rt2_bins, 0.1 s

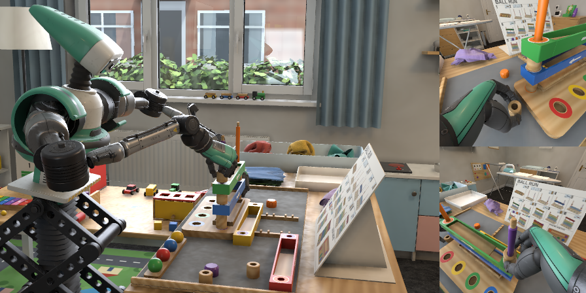R 524 -97 193, -9 52 -85, 99 17 0, 15, tips 15 26 124, 16 66 126, 7 45 63, -10 43 56, -22 42 51. L 511 260 31, -14 -51 -85, -96 26 0, 25, tips 15 -27 124, 24 -67 125, 6 -67 124, -10 -42 56, -22 -42 51. Base. Camera 731 -1541 549, -14 97 -19, 99 15 1

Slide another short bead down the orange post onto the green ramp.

0 128 128 128 128 128 128 213 128 126 128 128 130 128 128 128 128 128 128 128 128 128 128 128 128 128 128 128 128 229 128 128 128 128 128 128 128 128 128 128 128 128 128 128 128 128 128 128
